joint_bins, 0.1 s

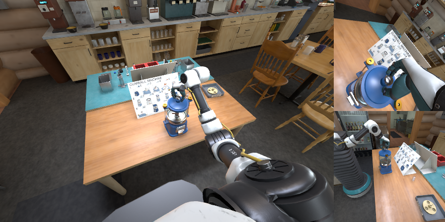R joints 30 25 92 37 -87 -18, 557 -344 316, -1 -2 -100, 93 37 -1, 38, tips 15 20 125, 23 73 125, 6 73 125, -10 41 65, -21 39 59. Torso joints 459. Base. Head -25 48. Camera 63 -38 839, 61 -28 -74, -42 -91 0

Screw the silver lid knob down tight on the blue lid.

143 127 105 143 112 85 101 128 128 128 128 128 128 128 128 128 128 128 128 128 128 128 128 128 128 128 128 128
